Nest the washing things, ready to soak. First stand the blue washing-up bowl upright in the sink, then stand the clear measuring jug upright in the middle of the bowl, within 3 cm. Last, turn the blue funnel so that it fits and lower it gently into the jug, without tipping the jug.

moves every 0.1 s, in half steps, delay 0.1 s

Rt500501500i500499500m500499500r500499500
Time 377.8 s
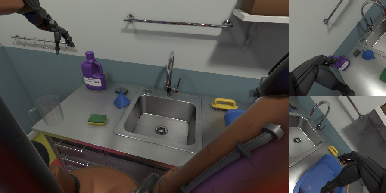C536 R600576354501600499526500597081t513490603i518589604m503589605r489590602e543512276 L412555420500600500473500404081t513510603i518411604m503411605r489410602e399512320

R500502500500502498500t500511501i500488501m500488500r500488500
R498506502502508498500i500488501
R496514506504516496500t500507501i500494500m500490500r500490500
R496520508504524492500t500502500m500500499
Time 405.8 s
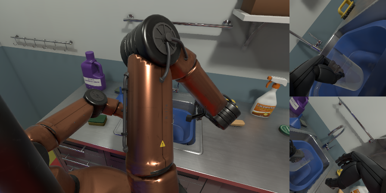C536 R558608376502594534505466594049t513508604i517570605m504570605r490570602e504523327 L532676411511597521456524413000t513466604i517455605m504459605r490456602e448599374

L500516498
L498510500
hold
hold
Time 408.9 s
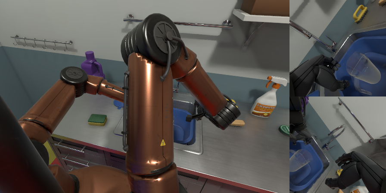C536 R558608376502594534505466594049t513508604i517570605m504570605r490570602e504522327 L515638412508598517460519410042t513488605i517433605m503434605r489433602e426569377

L429448547492492504500
L427458561492492504500
L425464569492492502500e452482489
L423466573492492502500e456488489
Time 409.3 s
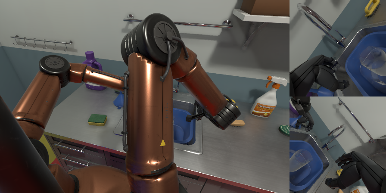C536 R558608376502594534505466594049t513508604i517570605m504570605r490570602e504522327 L500628423505599511465512407042t513488605i517433605m503434605r489433602e415561375

L423468575492494502500e466494492
L425468573492494504500e472494492
L425474571492492504500e480500496
L429478571494494502500e484510500
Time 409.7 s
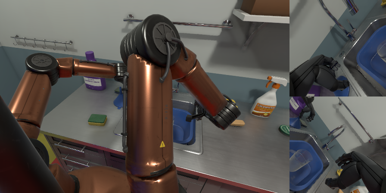C536 R558608376502594534505466594049t513508604i517570605m504570605r490570602e504523327 L483621439502600505469506405042t513488605i517433605m503434605r489433602e408560373

L431494567494494502500
L435510561494494502500
L441520555
L451524547498498502500
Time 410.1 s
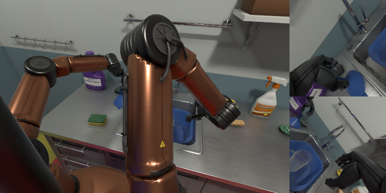C536 R558608376502594534505466594049t513508604i517570605m504570605r490570602e504523327 L469620453501600501474501404042t513488605i517433605m503434605r489433602e407565374

L464520532
L478512520
hold
L498500502
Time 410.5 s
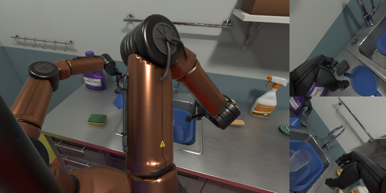C536 R558608376502594534505466594049t513508604i517570605m504570605r490570602e504523327 L462624460500600500474500403042t513488605i517433605m503434605r489433602e407569375

L500500500
hold
Lt500496500i500505500m500504500r500504500
L500506498t500490499m500503499
L502516500t500496500m500503500
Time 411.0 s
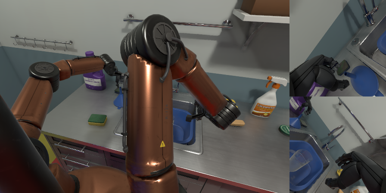C536 R558608376502594534505466594049t513508604i517570605m504570605r490570602e504523327 L462625460500600500474500403036t513485604i517436605m503436605r489436602e407569375

L502530502t500490498i500505499m500504499
L504540502t500502500i501500500m500501500e502528506
L502544502
L502544502
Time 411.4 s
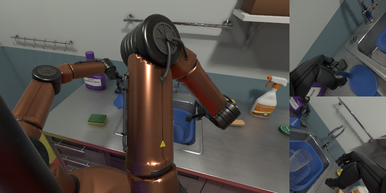C536 R558608376502594534505466594049t513508604i517570605m504570605r490570602e504522327 L462633461500600500474500403031t513481604i518438605m503438605r489437602e408574376

L502534502i500499500
L502522500
hold
L500504498
